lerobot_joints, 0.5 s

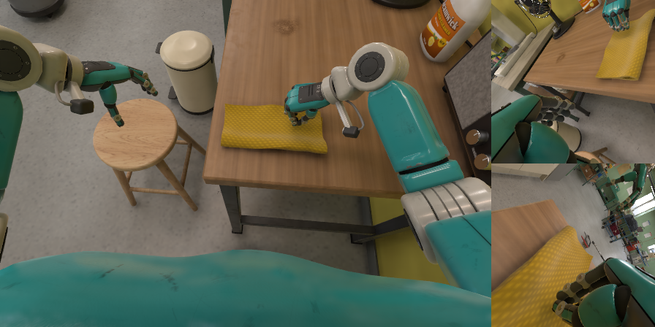R joints 40 22 -28 85 67 -82 -61, 373 -61 37, 7 5 -100, 6 100 6, 0, tips 10 19 82, 14 27 81, 3 26 82, -9 28 80, -17 30 72. L joints 17 45 3 117 66 -85 -3, 333 197 106, -9 -16 -98, -88 48 0, 61, tips 10 5 82, 14 -67 83, 2 -66 83, -8 -66 80, -18 -66 69. Torso joints 308. Camera 108 6 414, 41 3 -91, 8 -100 0
{"right_j1.pos": 39.7, "right_j2.pos": 21.8, "right_j3.pos": -28.3, "right_j4.pos": 85.1, "right_j5.pos": 66.9, "right_j6.pos": -82.2, "right_j7.pos": -60.5, "right_grip.pos": 0, "right_thumb_x.pos": 9.9, "right_thumb_y.pos": 19.4, "right_thumb_z.pos": 81.7, "right_index_x.pos": 13.5, "right_index_y.pos": 26.9, "right_index_z.pos": 80.5, "right_middle_x.pos": 3.1, "right_middle_y.pos": 26.2, "right_middle_z.pos": 81.6, "right_ring_x.pos": -8.6, "right_ring_y.pos": 28.2, "right_ring_z.pos": 80.5, "right_little_x.pos": -17.4, "right_little_y.pos": 29.6, "right_little_z.pos": 72.3, "left_j1.pos": 17.2, "left_j2.pos": 44.8, "left_j3.pos": 2.9, "left_j4.pos": 116.6, "left_j5.pos": 66.3, "left_j6.pos": -84.9, "left_j7.pos": -2.7, "left_grip.pos": 97, "left_thumb_x.pos": 9.7, "left_thumb_y.pos": 4.7, "left_thumb_z.pos": 81.8, "left_index_x.pos": 14.1, "left_index_y.pos": -66.8, "left_index_z.pos": 82.6, "left_middle_x.pos": 2.4, "left_middle_y.pos": -66.0, "left_middle_z.pos": 82.8, "left_ring_x.pos": -8.1, "left_ring_y.pos": -66.4, "left_ring_z.pos": 80.2, "left_little_x.pos": -18.4, "left_little_y.pos": -66.0, "left_little_z.pos": 68.9, "t1.pos": 307.6}

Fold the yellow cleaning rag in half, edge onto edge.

{"right_j1.pos": 39.4, "right_j2.pos": 22.9, "right_j3.pos": -27.6, "right_j4.pos": 85.3, "right_j5.pos": 67.9, "right_j6.pos": -82.7, "right_j7.pos": -61.3, "right_grip.pos": 65, "right_thumb_x.pos": 9.8, "right_thumb_y.pos": 4.4, "right_thumb_z.pos": 82.1, "right_index_x.pos": 13.8, "right_index_y.pos": 56.7, "right_index_z.pos": 82.6, "right_middle_x.pos": 3.0, "right_middle_y.pos": 54.9, "right_middle_z.pos": 83.3, "right_ring_x.pos": -8.5, "right_ring_y.pos": 55.5, "right_ring_z.pos": 80.4, "right_little_x.pos": -18.7, "right_little_y.pos": 57.9, "right_little_z.pos": 72.2, "left_j1.pos": 17.2, "left_j2.pos": 44.8, "left_j3.pos": 2.9, "left_j4.pos": 116.5, "left_j5.pos": 66.3, "left_j6.pos": -84.9, "left_j7.pos": -2.7, "left_grip.pos": 96, "left_thumb_x.pos": 9.8, "left_thumb_y.pos": 4.7, "left_thumb_z.pos": 81.8, "left_index_x.pos": 14.1, "left_index_y.pos": -66.8, "left_index_z.pos": 82.6, "left_middle_x.pos": 2.4, "left_middle_y.pos": -66.2, "left_middle_z.pos": 82.8, "left_ring_x.pos": -8.0, "left_ring_y.pos": -67.2, "left_ring_z.pos": 80.1, "left_little_x.pos": -18.3, "left_little_y.pos": -66.1, "left_little_z.pos": 68.9, "t1.pos": 307.6}
